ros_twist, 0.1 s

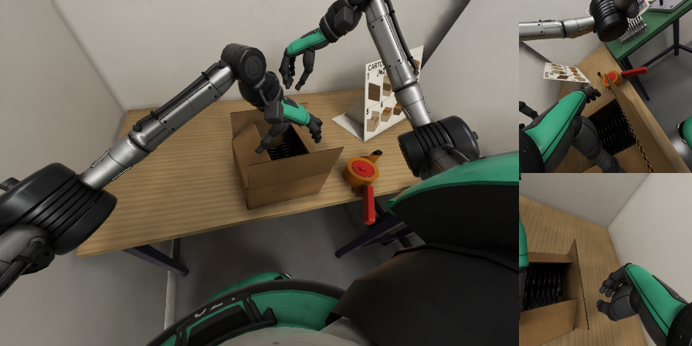R 542 -328 1076, -1 0 -100, 73 69 0, 12, tips 15 33 124, 21 60 125, 4 60 125, -12 61 122, -27 63 109. L 374 -233 1013, 0 -1 -100, 10 100 -1, 96, tips 15 31 112, 21 -123 113, 4 -124 114, -12 -125 110, -29 -120 90. Base. Camera 110 -31 1326, 55 -26 -80, -39 -92 3

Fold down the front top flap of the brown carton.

right_twist: {linear: {x: 0.082, y: -0.012, z: -0.038}, angular: {x: 0.00, y: 0.00, z: 0.00}}
right_gripper: {position: 0.013}
right_thumb: {thumb_x: 0.000, thumb_y: 0.000, thumb_z: 0.000}
right_index: {index_x: 0.000, index_y: 0.000, index_z: 0.000}
right_middle: {middle_x: 0.000, middle_y: 0.000, middle_z: 0.000}
right_ring: {ring_x: 0.000, ring_y: 0.000, ring_z: 0.000}
right_little: {little_x: 0.000, little_y: 0.000, little_z: 0.000}
left_twist: {linear: {x: -0.008, y: -0.005, z: -0.101}, angular: {x: 0.00, y: 0.00, z: 0.00}}
left_gripper: {position: 0.096}
left_thumb: {thumb_x: 0.000, thumb_y: 0.000, thumb_z: 0.000}
left_index: {index_x: 0.000, index_y: 0.000, index_z: 0.000}
left_middle: {middle_x: 0.000, middle_y: 0.000, middle_z: 0.000}
left_ring: {ring_x: 0.000, ring_y: 0.000, ring_z: 0.000}
left_little: {little_x: 0.000, little_y: 0.000, little_z: 0.000}
cmd_vel: {linear: {x: 0.000, y: 0.000}, angular: {z: 0.00}}
